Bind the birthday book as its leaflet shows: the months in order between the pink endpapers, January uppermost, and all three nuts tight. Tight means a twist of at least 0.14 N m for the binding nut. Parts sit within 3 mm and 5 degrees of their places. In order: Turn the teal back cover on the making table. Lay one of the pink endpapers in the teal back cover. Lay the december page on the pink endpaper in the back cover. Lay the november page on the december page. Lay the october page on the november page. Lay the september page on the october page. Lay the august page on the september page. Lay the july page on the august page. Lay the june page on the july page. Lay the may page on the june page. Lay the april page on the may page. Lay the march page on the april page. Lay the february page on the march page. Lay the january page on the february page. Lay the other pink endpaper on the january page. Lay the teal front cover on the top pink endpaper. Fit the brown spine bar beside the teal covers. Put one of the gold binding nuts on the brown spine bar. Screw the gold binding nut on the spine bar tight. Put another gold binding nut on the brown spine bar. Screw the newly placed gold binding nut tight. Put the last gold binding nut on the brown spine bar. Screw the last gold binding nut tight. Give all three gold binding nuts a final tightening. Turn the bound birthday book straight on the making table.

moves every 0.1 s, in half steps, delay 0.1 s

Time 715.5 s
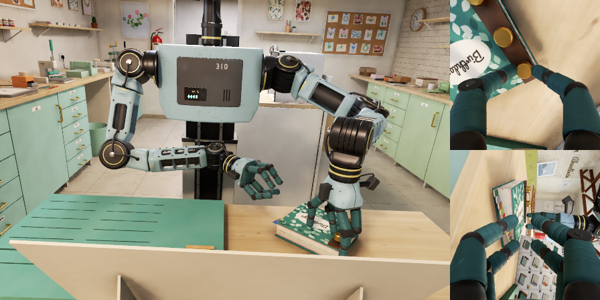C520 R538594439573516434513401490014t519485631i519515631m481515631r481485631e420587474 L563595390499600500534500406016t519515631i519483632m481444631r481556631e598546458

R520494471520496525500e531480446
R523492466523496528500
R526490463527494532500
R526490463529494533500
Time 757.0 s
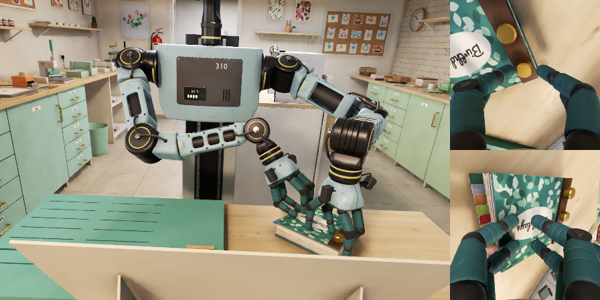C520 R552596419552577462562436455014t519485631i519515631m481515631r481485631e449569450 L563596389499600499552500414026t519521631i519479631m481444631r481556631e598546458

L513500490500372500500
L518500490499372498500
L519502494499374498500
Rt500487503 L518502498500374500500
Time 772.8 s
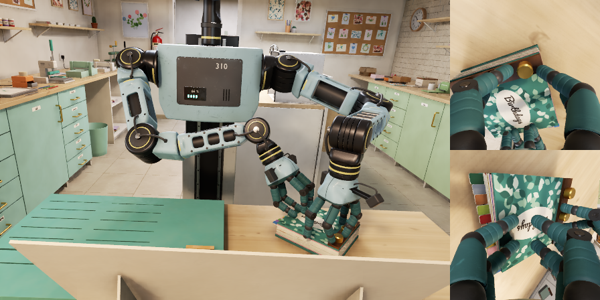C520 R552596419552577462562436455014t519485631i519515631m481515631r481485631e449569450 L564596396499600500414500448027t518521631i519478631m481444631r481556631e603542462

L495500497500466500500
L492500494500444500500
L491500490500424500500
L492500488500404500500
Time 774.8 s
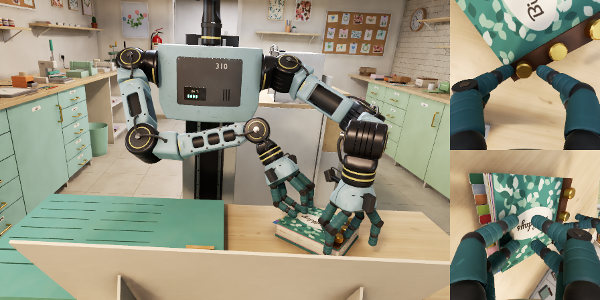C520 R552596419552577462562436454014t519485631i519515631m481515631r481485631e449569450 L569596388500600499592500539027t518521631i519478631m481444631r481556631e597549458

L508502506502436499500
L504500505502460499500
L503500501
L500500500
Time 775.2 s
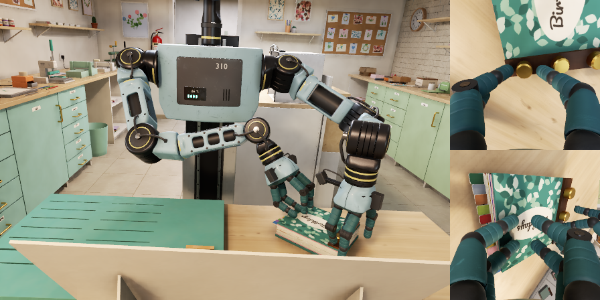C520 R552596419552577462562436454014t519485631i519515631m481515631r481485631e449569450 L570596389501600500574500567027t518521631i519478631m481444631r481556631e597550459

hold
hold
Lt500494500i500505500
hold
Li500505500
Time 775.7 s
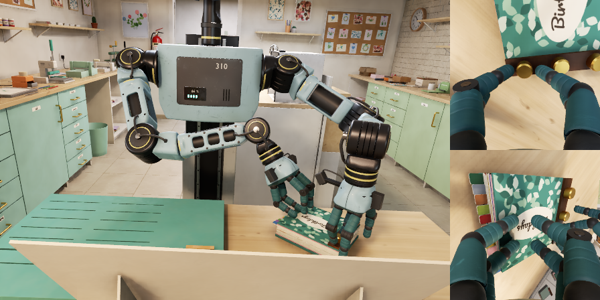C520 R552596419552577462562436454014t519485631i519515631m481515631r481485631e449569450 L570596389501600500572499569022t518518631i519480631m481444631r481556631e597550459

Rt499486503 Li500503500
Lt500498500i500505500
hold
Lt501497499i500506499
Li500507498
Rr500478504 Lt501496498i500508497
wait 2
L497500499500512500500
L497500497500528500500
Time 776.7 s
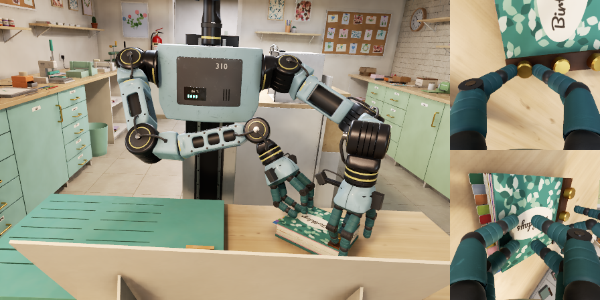C520 R552596419552577462562436454014t519485631i519515631m481515631r481485631e450569450 L570596389501600500572500569016t519516631i519484632m481444631r481556631e597550459

L494500495500548500500
L492500494500562500500
L488500495500578500500
L484500497500592500500
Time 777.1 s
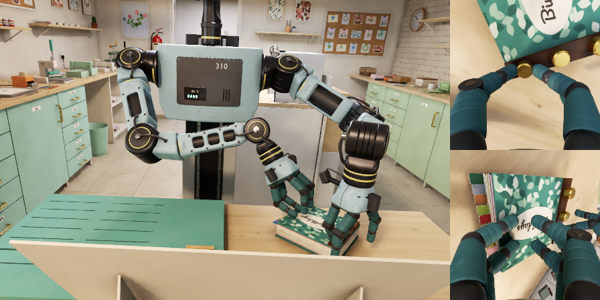C520 R552596419552577462562436454014t519485631i519515631m481515631r481485631e450569450 L569596388501600500586500552015t520515631i519484631m481444631r481556631e597550459

L482500497500600500500
L483498499500604500500
L484498501500604500500
Rt500486503 L484498503500604500500
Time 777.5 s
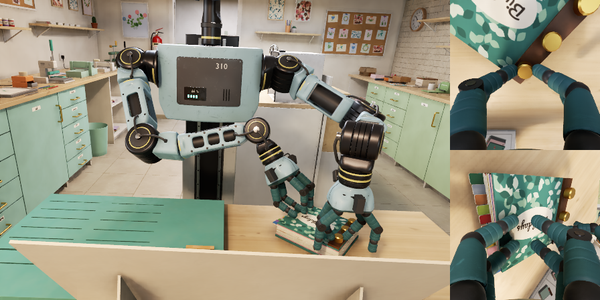C520 R552596419552577462562436454014t519485631i519515631m481515631r481485631e450569450 L567596387500600499600500492015t520515631i519484631m481444631r481556631e596549457

L485500505500604500500
L486500509500604500500
L488500510500604500500
L489500512500604500500
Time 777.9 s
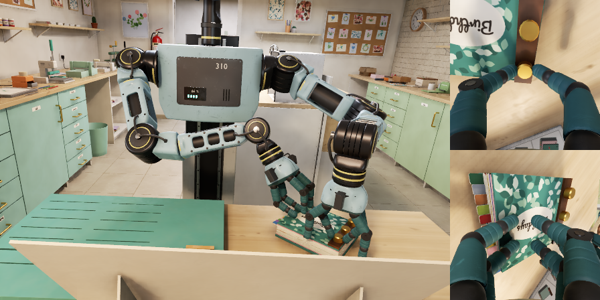C520 R552596419552577462562436454014t519485631i519515631m481515631r481485631e450569450 L564597388500600499582499443015t520515631i519484631m481444631r481556631e597547457

L492500513500604500500
L492500515500606500500
L494498514500606500500
L497498516500604500500
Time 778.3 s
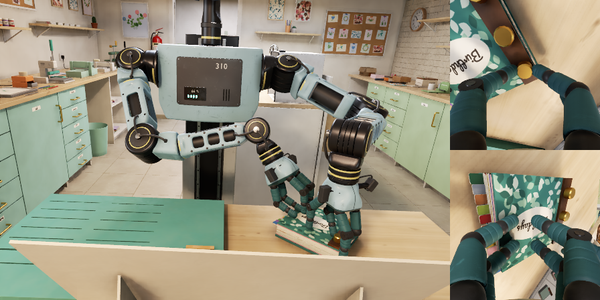C520 R552596419552577462562436455014t519485631i519515631m481515631r481485631e450569450 L562597390500600499529499404015t520515631i519484631m481444631r481556631e598546458

L500500515502604499500
L503500516502604499500
L505500515500604500500
L507498515500602500500
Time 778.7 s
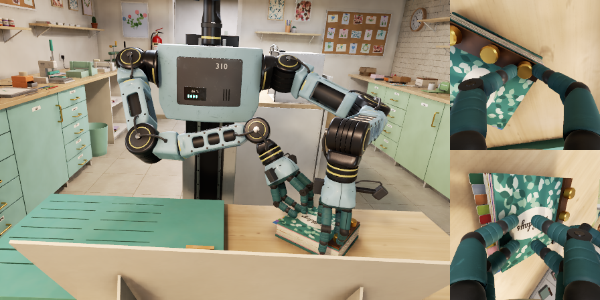C520 R552596419552577462562436455014t519485631i519515631m481515631r481485631e450569450 L562597393499600500470500405015t520515631i519484631m481444631r481556631e600544459

L506498513500594500500
Rr500479504 L507498510500584500500
L507498508500568500500
L506498506500554500500
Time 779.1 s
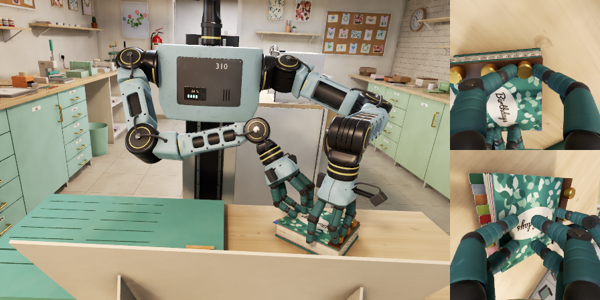C520 R552596419552577462562436454014t519485631i519515631m481515631r481485631e449569450 L563597395499600500426499433015t520515631i519484631m481444631r481556631e602543461

L503498503500534500500
hold
hold
hold
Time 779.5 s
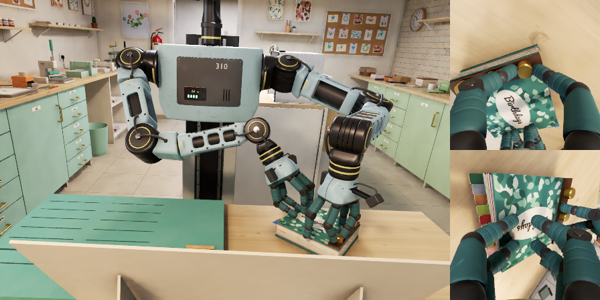C520 R552596419552577462562436454014t519485631i519515631m481515631r481485631e449569450 L564596396499600500414499449015t520515631i519484631m481444631r481556631e603542462

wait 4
L497498499
hold
hold
L498498501t500506500i500495500
Lt500508500
Li500496499
Lt500503500i500497499
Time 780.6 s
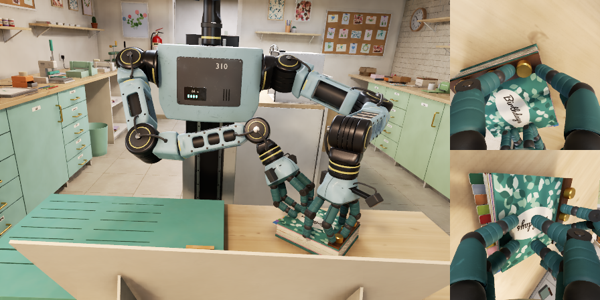C520 R552596419552577462562436454014t519485631i519515631m481515631r481485631e449569450 L564596396499600500414499449023t520520631i519480632m481444631r481556631e603542462

Lt499499500i500499499
hold
Li500501500
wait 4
L500502500
hold
hold
L497500499500484500500
L497498497500466500500
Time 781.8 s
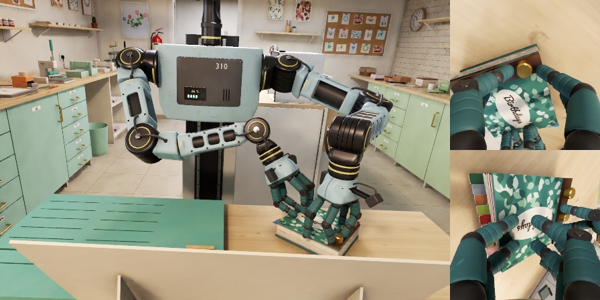C520 R552596419552577462562436454014t519485631i519515631m481515631r481485631e450569450 L564596396499600500414499449026t519521631i519479631m481444631r481556631e603542462

L494498494500442500500
L491500490500424500500
L490500487500404500500
L491500484500388500500
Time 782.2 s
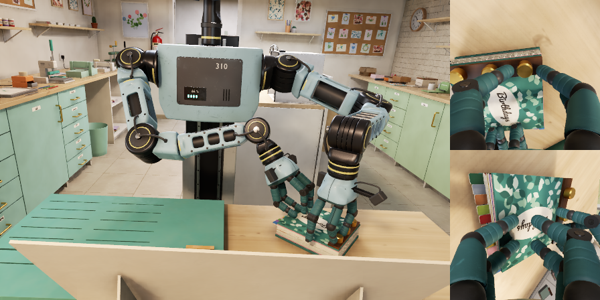C520 R552596419552577462562436454014t519485631i519515631m481515631r481485631e450569450 L563596395499600500431499427026t519521631i519479631m481444631r481556631e602543461

L494498481500378500500
L496498480500374500500
L498500480500374500500
L502500480500374500500
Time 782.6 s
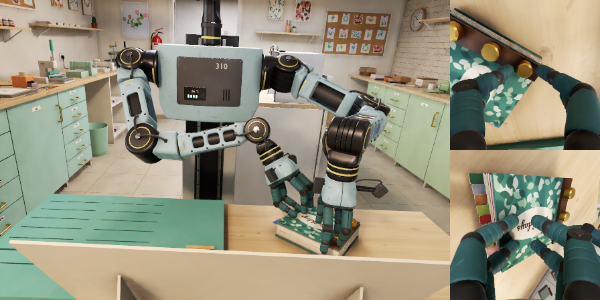C520 R552596419552577462562436454014t519485631i519515631m481515631r481485631e450569450 L562596392499600500491499400026t519521631i519479631m481444631r481556631e599545459

L507500481500374500500
L511500482500372500500
L512500486500372500500
L513502488500372500500
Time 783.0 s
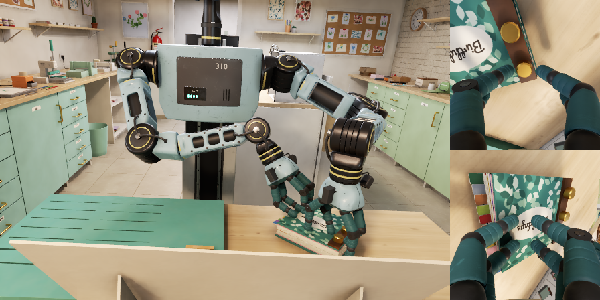C520 R552596419552577462562436454014t519485631i519515631m481515631r481485631e450569450 L563596389500600499559500419026t519521631i519479631m481444631r481556631e597547457

L518502490500372500500
L519502494500372500500
L521502500500374500500
L520502502500376500500
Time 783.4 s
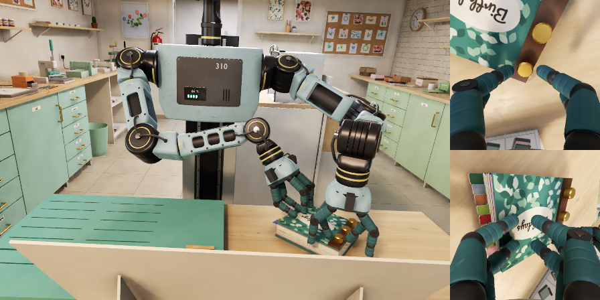C520 R552596419552577462562436454014t519485631i519515631m481515631r481485631e450569450 L566596387500600499598500480026t519521631i519479631m481444631r481556631e596548457

L518500505500386500500
L514502506500398500500
L513502507500418500500
L508502506500436500500
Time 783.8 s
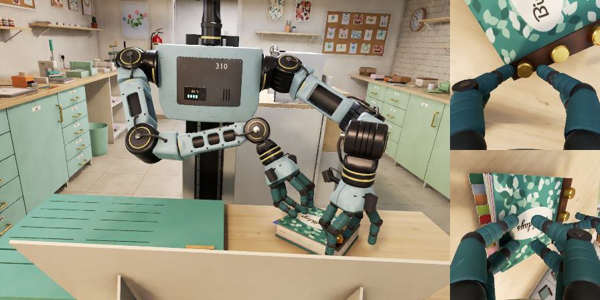C520 R552596419552577462562436454014t519485631i519515631m481515631r481485631e450569450 L569596388500600499589500545026t519521631i519479631m481444631r481556631e597550458

L506502505500460500500
L503500501
hold
hold
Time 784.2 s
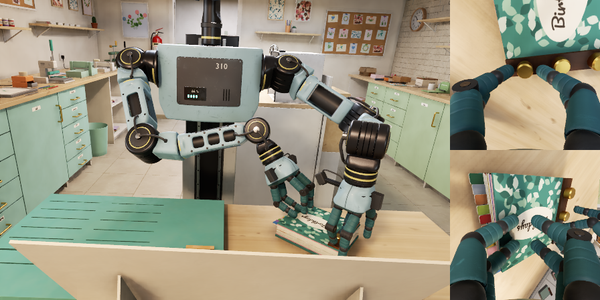C520 R552596419552577462562436455014t519485631i519515631m481515631r481485631e450569450 L570596389501600499573500568026t519521631i519479631m481444631r481556631e597550459

hold
Lt500494500i500504500
hold
Li500504500
Li500503500
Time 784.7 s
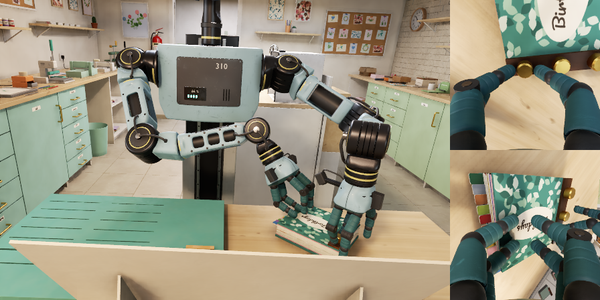C520 R552596419552577462562436455014t519485631i519515631m481515631r481485631e450569450 L570596389501600499572500569019t519517631i519482631m481444631r481556631e597550459

Lt500497500i500503500
Lt500496500i500504500
hold
Lt500495499i500504500
Li500505500
Li500506499
Lt499496498i500507498
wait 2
L497500497500520500500
L494500495500544500500
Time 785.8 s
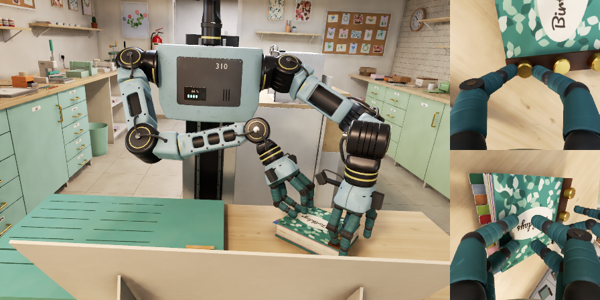C520 R552596419552577462562436455014t519485631i519515631m481515631r481485631e450569450 L570596389501600499572500569016t518515631i519484632m481444631r481556631e597550459

Rt499486502 L489500493500570500500
L487500493500584500500
L486500494500592500500
Rt499487503 L484500497500594500500
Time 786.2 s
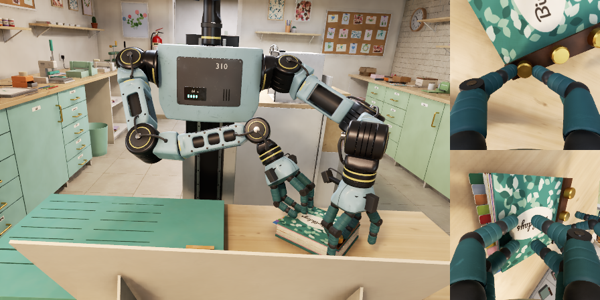C520 R552596419551577461562436454014t518484630i519515631m481515631r481485631e450569450 L569596388500600499593500537015t518515631i519484632m481444631r481556631e597550458

L485500498500586500500
L487500500500574500500
L490500501500550500500
Rt500487504
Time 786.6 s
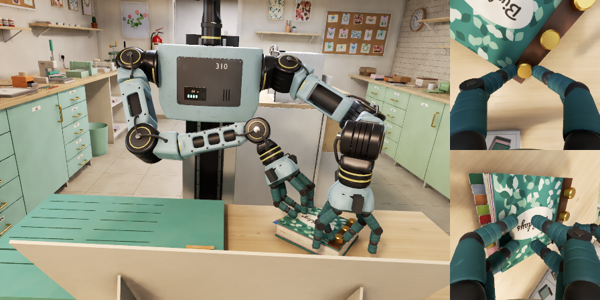C520 R552596419551577461562436454014t518484630i519515631m481515631r481485631e450569450 L567596387500600499599500490015t518515631i519484632m481444631r481556631e596548457

hold
hold
Rt500487504
hold
L498500501500512500500
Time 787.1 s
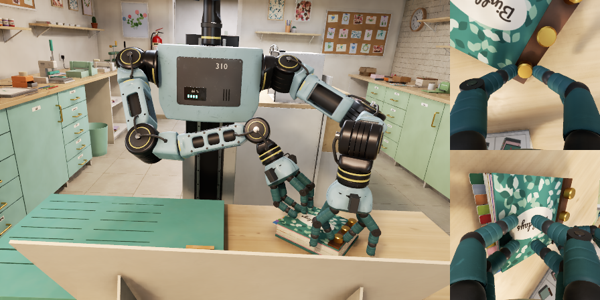C520 R552596419552577462562436455014t518485631i519515631m481515631r481485631e449569450 L566596387500600499598500482015t518516631i519484632m481444631r481556631e596548457

L494500500500532500500
L490500503499556498500
L489500504499576498500
Rt500487503 L488500508500588500500
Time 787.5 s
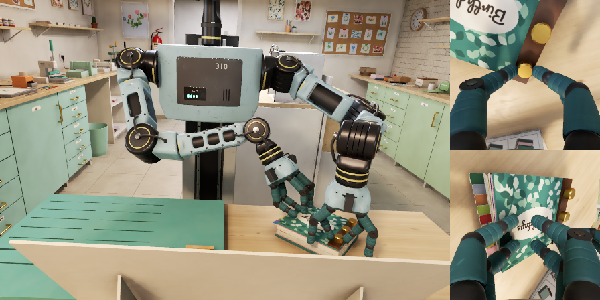C520 R552596419552577462562436455014t518485631i519515631m481515631r481485631e449569450 L565596387500600499595500468015t518516631i519484632m481444631r481556631e596548457

L488498510500594500500
L490498509500590500500
L492498509500582500500
Rt501487503 L494498508500562500500
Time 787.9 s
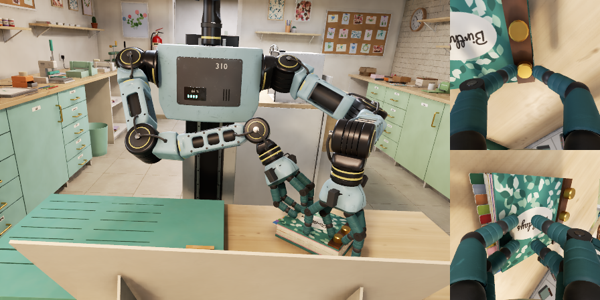C520 R552596419552577462562436455014t518485631i519515631m481515631r481485631e449569450 L563596389500600499567499426015t518516631i519484632m481444631r481556631e597547457

L495498506500538500500
hold
hold
Rt501488503 L500500500
